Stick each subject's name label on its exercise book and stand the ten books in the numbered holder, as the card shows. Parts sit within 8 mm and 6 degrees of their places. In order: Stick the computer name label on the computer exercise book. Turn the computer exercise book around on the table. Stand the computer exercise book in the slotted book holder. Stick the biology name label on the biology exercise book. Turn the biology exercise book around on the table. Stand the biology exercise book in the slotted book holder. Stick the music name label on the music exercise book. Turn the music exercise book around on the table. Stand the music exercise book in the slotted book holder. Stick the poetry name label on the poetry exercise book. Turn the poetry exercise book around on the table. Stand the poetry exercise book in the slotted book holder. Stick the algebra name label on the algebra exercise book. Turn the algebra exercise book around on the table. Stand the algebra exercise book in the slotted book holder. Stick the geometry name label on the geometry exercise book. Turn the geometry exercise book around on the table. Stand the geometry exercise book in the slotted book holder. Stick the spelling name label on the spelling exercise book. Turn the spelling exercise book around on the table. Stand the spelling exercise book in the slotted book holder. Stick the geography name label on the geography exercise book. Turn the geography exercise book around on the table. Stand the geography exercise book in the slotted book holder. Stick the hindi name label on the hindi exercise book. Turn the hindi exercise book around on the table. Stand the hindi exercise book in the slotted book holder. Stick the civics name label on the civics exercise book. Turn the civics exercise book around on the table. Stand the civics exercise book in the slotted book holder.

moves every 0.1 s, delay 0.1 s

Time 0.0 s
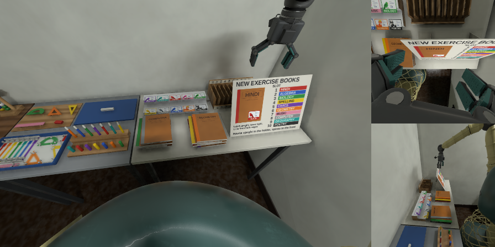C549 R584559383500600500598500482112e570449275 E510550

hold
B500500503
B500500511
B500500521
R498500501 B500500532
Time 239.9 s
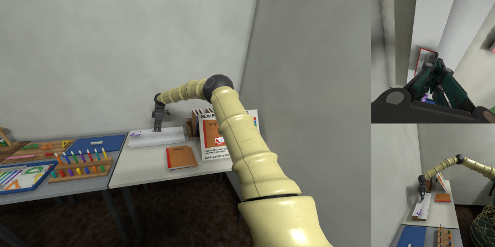C527 R449620467480598500516503401000e532526378 E471528

R497478499
R498492499
hold
hold
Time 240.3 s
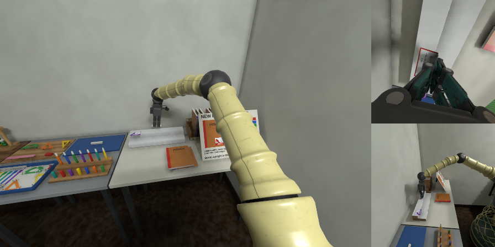C527 R448612467485599501516503401000e528522376 E471528

hold
hold
R499499499
R499499499
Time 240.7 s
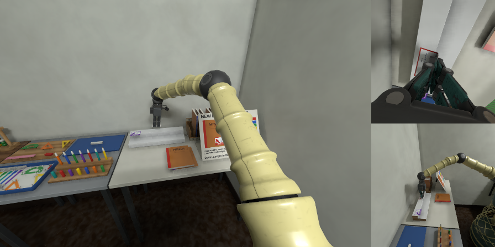C527 R448612467485599501516503401000e528523376 E471528

hold
R499499499
hold
hold
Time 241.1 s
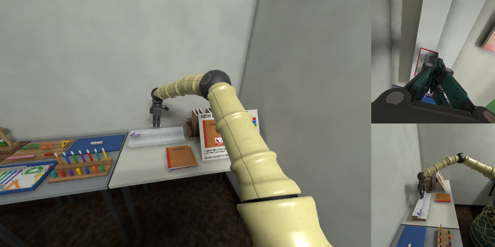C527 R447612467485599501516503401000e528522375 E471528

R506486493499500498500e507491497
R514474485497501497500
R526475472494501495500
R535487460492501493500
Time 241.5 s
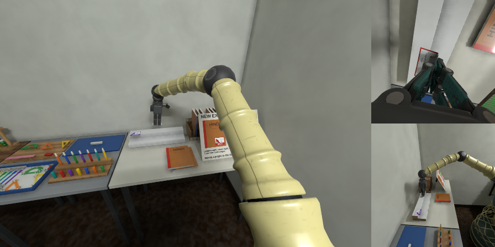C527 R452606462488599499515500401000e531518374 E471528

R541497456493499491500e531471485
R544501455496495490500e531472484
R544504454500492489500e527469480
R542506453503490488500e522467475
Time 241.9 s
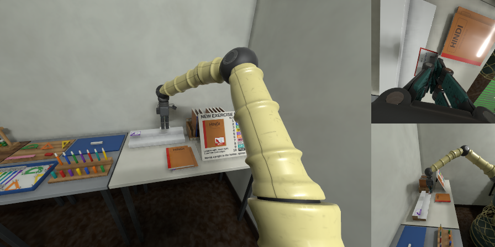C527 R469605443501600492518492402000e544505367 E471528

R540509453506490490500e521467473
R539512454508492493500e523467471
R538514454511497500500e530467468
R537516455513502506500e535468464
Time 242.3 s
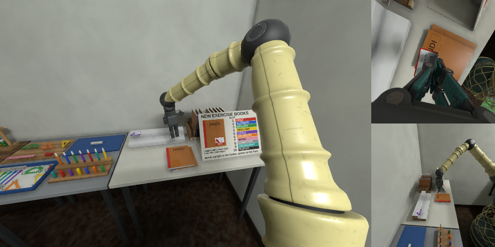C527 R486609423513599504530500405000e554490355 E471528

R533521458514506511500e529471464
R528527463514507514500e511473466
R517529474512505511500e484478476
R507525486508503506500e459483485
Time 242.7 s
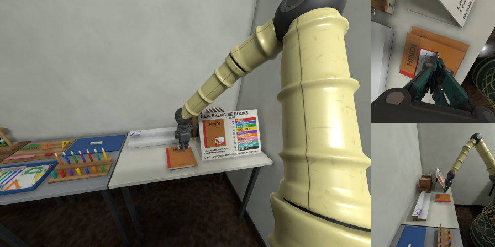C527 R500620406497597525520525405000e564477340 E471528

R501516495504501502500e463490492
Re484497497
hold
R501499500
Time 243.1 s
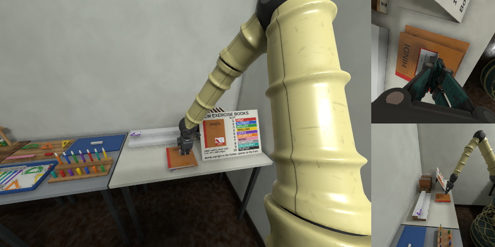C527 R501625404495595531518531407000e552472336 E471528

hold
hold
R500500501
hold
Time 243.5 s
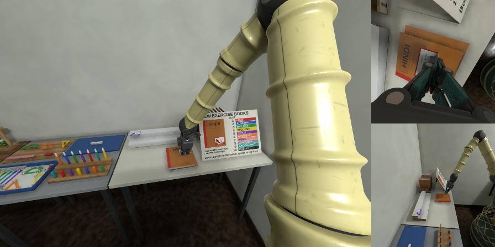C527 R501625404495595531518531407000e552472336 E471528

R500501501
R500500500
hold
hold
R500506498502500500500e472495494
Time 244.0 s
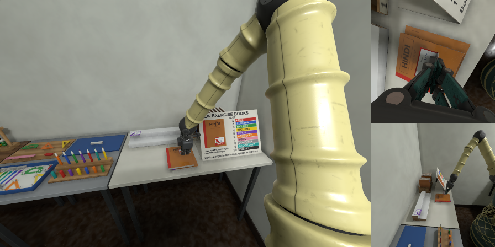C527 R501625405494595531518531407000e552473336 E471528

R500512496503500501500e448493490
R499513492499500500500e476500500
R501510490493500498500e524511515
R505511492487500497500e553522528
